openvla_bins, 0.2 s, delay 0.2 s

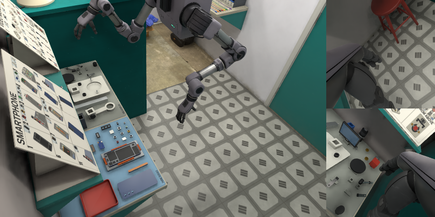R -476 -462 1440, -13 65 75, -79 38 -47, 96, tips 15 -12 123, 26 105 124, 5 106 125, -11 40 66, -27 37 60. L 150 35 1466, 29 60 75, 87 -48 4, 96, tips 15 12 123, 26 -105 124, 5 -106 125, -16 -106 122, -40 -102 103. Base. Camera 1857, 5 -68 -73

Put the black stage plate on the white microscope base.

128 128 128 128 128 128 255 128 128 128 128 128 128 128 128 128 128 128 128 128 128 128 128 128 129 128 128 128 255 128 128 128 128 128 128 128 128 128 128 128 128 128 128 128 128 128 128
